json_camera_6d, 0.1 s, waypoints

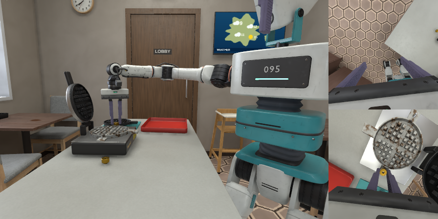R -244 62 918, 0 99 15, -95 5 -32, 26. L 223 -138 264, -1 99 15, -67 -12 73, 128. Base. Camera 290, 1 -99 -15
{"right": {"position": [-0.244, 0.062, 0.918], "rotation": [0.321, 0.144, -0.936, -0.947, 0.048, -0.317], "gripper": 0.026}, "left": {"position": [0.223, -0.138, 0.264], "rotation": [-0.740, 0.096, -0.666, -0.672, -0.118, 0.731], "gripper": 0.128}, "base": [0.000, 0.000, 0.000]}

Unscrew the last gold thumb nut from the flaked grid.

{"right": {"position": [-0.242, 0.062, 0.918], "rotation": [0.910, 0.067, -0.409, -0.414, 0.142, -0.899], "gripper": 0.000}, "left": {"position": [0.224, -0.138, 0.265], "rotation": [-0.740, 0.096, -0.666, -0.673, -0.118, 0.731], "gripper": 0.128}, "base": [0.000, 0.000, 0.000]}
